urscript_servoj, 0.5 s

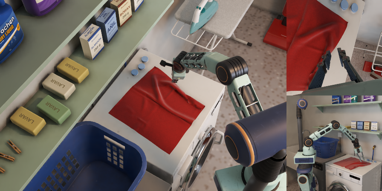R joints -10 55 9 80 -27 27 -40, 700 157 937, 37 1 -93, 90 -24 36, 28. Torso joints 458. Camera -382 515 2478, 55 -9 -83, -23 -97 -4
servoj([-0.1678, 0.9524, 0.1582, 1.3947, -0.4771, 0.4702, -0.6996])
rq_move(204)
set_torso([0.458])

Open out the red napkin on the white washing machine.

servoj([-0.1106, 0.8590, 0.1512, 1.5642, -0.3377, 0.5727, -0.5412])
